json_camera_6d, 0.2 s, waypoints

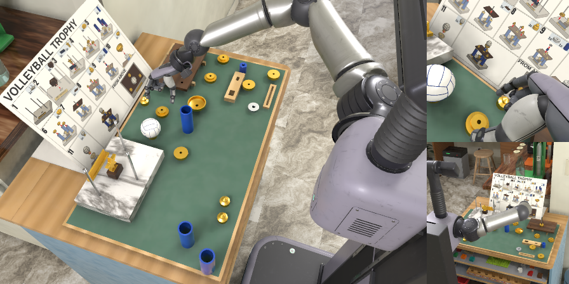R -154 -129 1043, -9 82 56, -97 -20 14, 39, tips 13 5 104, 13 76 105, 5 36 63, -8 34 55. Base. Camera 866, -1 -56 -83
{"arm": {"position": [-0.154, -0.129, 1.043], "rotation": [-0.227, 0.534, -0.815, -0.970, -0.198, 0.141], "gripper": 0.039, "thumb": [0.013, 0.005, 0.104], "index": [0.013, 0.076, 0.105], "middle": [0.005, 0.036, 0.063], "ring": [-0.008, 0.034, 0.055]}, "base": [0.000, 0.000, 0.000]}

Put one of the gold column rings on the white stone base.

{"arm": {"position": [-0.156, -0.117, 1.061], "rotation": [-0.227, 0.534, -0.815, -0.970, -0.198, 0.140], "gripper": 0.035, "thumb": [0.013, 0.009, 0.104], "index": [0.013, 0.072, 0.105], "middle": [0.005, 0.037, 0.063], "ring": [-0.008, 0.034, 0.056]}, "base": [0.000, 0.000, 0.000]}
